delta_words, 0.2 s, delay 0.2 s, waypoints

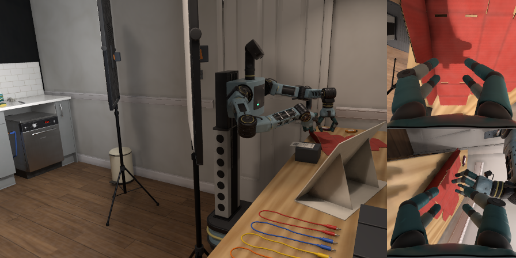R 663 422 1635, 56 48 67, 32 -88 36, 44, tips 19 -30 131, 19 30 131, -19 30 131, -19 -30 131. L 797 486 1752, 1 100 -1, 99 -1 -17, 46, tips 19 31 131, 19 -31 131, -19 -31 131, -19 31 131. Base. Camera 1392, -1 25 97, 100 4 0

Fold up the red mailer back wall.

R right 42 down 13 near 55 tipaway 1 ccw 6 tipright 1 open 1t500500500i500500500m500500500r500500500 L left 29 away 6 ccw 2 open 1t500500500m500500500r500500500 B500501500
